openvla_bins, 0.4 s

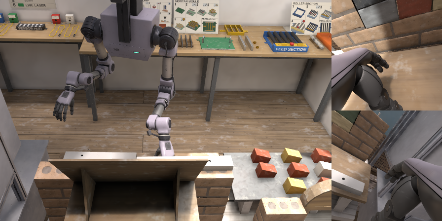R -555 30 1692, -11 93 34, -20 31 -93, 86, tips 15 -4 124, 25 97 126, 5 97 126, -15 97 122, -38 96 106. L -34 292 1605, -30 83 46, -44 -55 71, 85, tips 15 3 125, 25 -97 126, 5 -97 126, -15 -97 122, -38 -92 108. Base. Camera 1297, 3 -78 -63

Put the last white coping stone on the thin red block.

128 128 128 128 128 128 228 128 128 128 128 128 128 128 128 128 128 128 128 128 128 128 128 128 128 128 128 128 226 128 128 128 128 128 128 128 128 128 128 128 128 128 128 128 98 77 81
